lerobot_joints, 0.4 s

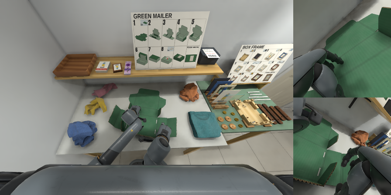R joints -29 17 -56 123 -52 -81 77, 306 -89 90, 6 -3 -100, 89 -46 7, 25, tips 18 17 107, 26 74 109, 6 43 75, -13 40 67. L joints -5 12 -39 99 -17 -57 40, 476 70 15, 2 0 -100, -99 11 -2, 68, tips 12 12 121, 29 -101 125, 6 -44 73, -13 -41 65. Torso joints 768. Base. Head 0 53. Camera 121 0 714, 60 0 -80, 0 -100 0
{"right_j1.pos": -28.9, "right_j2.pos": 16.6, "right_j3.pos": -55.8, "right_j4.pos": 122.5, "right_j5.pos": -52.2, "right_j6.pos": -81.5, "right_j7.pos": 77.2, "right_grip.pos": 26, "right_thumb_x.pos": 17.6, "right_thumb_y.pos": 17.4, "right_thumb_z.pos": 107.4, "right_index_x.pos": 26.5, "right_index_y.pos": 74.5, "right_index_z.pos": 109.2, "right_middle_x.pos": 5.6, "right_middle_y.pos": 43.3, "right_middle_z.pos": 74.8, "right_ring_x.pos": -13.1, "right_ring_y.pos": 40.4, "right_ring_z.pos": 66.9, "left_j1.pos": -4.7, "left_j2.pos": 12.0, "left_j3.pos": -39.2, "left_j4.pos": 99.1, "left_j5.pos": -16.8, "left_j6.pos": -56.7, "left_j7.pos": 39.9, "left_grip.pos": 71, "left_thumb_x.pos": 12.2, "left_thumb_y.pos": 12.3, "left_thumb_z.pos": 121.3, "left_index_x.pos": 28.6, "left_index_y.pos": -101.1, "left_index_z.pos": 125.0, "left_middle_x.pos": 5.6, "left_middle_y.pos": -43.9, "left_middle_z.pos": 73.3, "left_ring_x.pos": -13.2, "left_ring_y.pos": -40.7, "left_ring_z.pos": 65.1, "t1.pos": 767.7, "forward.pos": 0.0, "left.pos": 0.0, "turn_left.pos": 0.0, "pan.pos": 0.0, "tilt.pos": 53.0}

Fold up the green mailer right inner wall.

{"right_j1.pos": -28.8, "right_j2.pos": 16.3, "right_j3.pos": -55.5, "right_j4.pos": 121.3, "right_j5.pos": -51.8, "right_j6.pos": -81.0, "right_j7.pos": 77.7, "right_grip.pos": 26, "right_thumb_x.pos": 18.3, "right_thumb_y.pos": 17.1, "right_thumb_z.pos": 107.2, "right_index_x.pos": 26.5, "right_index_y.pos": 74.4, "right_index_z.pos": 109.3, "right_middle_x.pos": 5.6, "right_middle_y.pos": 43.4, "right_middle_z.pos": 74.8, "right_ring_x.pos": -13.1, "right_ring_y.pos": 39.6, "right_ring_z.pos": 66.9, "left_j1.pos": -4.7, "left_j2.pos": 11.7, "left_j3.pos": -39.1, "left_j4.pos": 97.7, "left_j5.pos": -17.6, "left_j6.pos": -55.9, "left_j7.pos": 40.8, "left_grip.pos": 55, "left_thumb_x.pos": 17.1, "left_thumb_y.pos": 7.3, "left_thumb_z.pos": 123.2, "left_index_x.pos": 29.2, "left_index_y.pos": -101.4, "left_index_z.pos": 124.9, "left_middle_x.pos": 5.6, "left_middle_y.pos": -43.9, "left_middle_z.pos": 73.0, "left_ring_x.pos": -13.2, "left_ring_y.pos": -40.7, "left_ring_z.pos": 64.6, "t1.pos": 767.3, "forward.pos": 0.0, "left.pos": 0.0, "turn_left.pos": 0.0, "pan.pos": 0.0, "tilt.pos": 53.0}
